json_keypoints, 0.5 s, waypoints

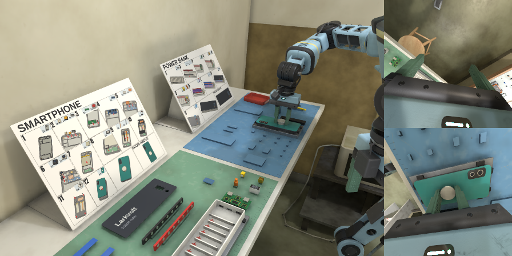R 365 -320 860, 0 0 -100, 94 -35 0, 32. L 290 389 1041, 0 0 -100, -25 97 0, 110. Base. Camera 530 855 1418, 15 -87 -46, -98 -17 0
{"right": {"points": [364.6, -319.9, 980.1, 340.5, -310.6, 860.0, 389.7, -328.7, 860.2]}, "left": {"points": [290.2, 389.3, 1160.8, 273.3, 452.3, 1041.0, 306.4, 326.6, 1040.7]}, "base": [0.0, 0.0, 0.000]}

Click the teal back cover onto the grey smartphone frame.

{"right": {"points": [365.6, -319.8, 981.1, 344.3, -311.7, 861.2, 385.9, -327.6, 861.0]}, "left": {"points": [290.4, 389.0, 1160.8, 273.4, 452.0, 1041.0, 306.5, 326.3, 1040.7]}, "base": [-0.1, -0.4, 0.000]}
